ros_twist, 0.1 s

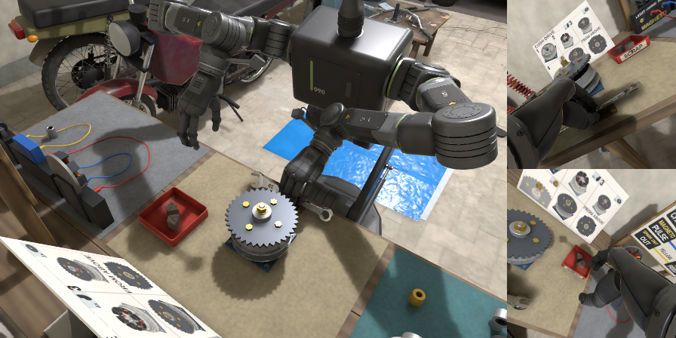R 521 -124 182, 0 0 -100, 100 -1 0, 59, tips 15 10 124, 24 83 125, 6 84 125, -10 40 66, -21 39 59. L 442 57 22, 34 -11 -94, -94 2 -34, 4, tips 15 -34 125, 21 -53 125, 4 -53 125, -12 -54 122, -27 -50 109. Base. Camera 976 347 713, -57 -42 -70, -59 81 0

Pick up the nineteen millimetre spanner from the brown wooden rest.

right_twist: {linear: {x: 0.000, y: 0.000, z: 0.000}, angular: {x: 0.00, y: 0.00, z: 0.00}}
right_gripper: {position: 0.059}
right_thumb: {thumb_x: 0.000, thumb_y: 0.000, thumb_z: 0.000}
right_index: {index_x: 0.000, index_y: 0.000, index_z: 0.000}
right_middle: {middle_x: 0.000, middle_y: 0.000, middle_z: 0.000}
right_ring: {ring_x: 0.000, ring_y: 0.000, ring_z: 0.000}
right_little: {little_x: 0.000, little_y: 0.000, little_z: 0.000}
left_twist: {linear: {x: -0.001, y: -0.001, z: 0.006}, angular: {x: 0.00, y: 0.00, z: 0.00}}
left_gripper: {position: 0.006}
left_thumb: {thumb_x: 0.000, thumb_y: 0.016, thumb_z: 0.000}
left_index: {index_x: -0.006, index_y: -0.016, index_z: 0.003}
left_middle: {middle_x: -0.004, middle_y: -0.020, middle_z: 0.006}
left_ring: {ring_x: 0.000, ring_y: -0.012, ring_z: 0.000}
left_little: {little_x: 0.000, little_y: 0.000, little_z: 0.000}
cmd_vel: {linear: {x: 0.000, y: 0.000}, angular: {z: 0.00}}
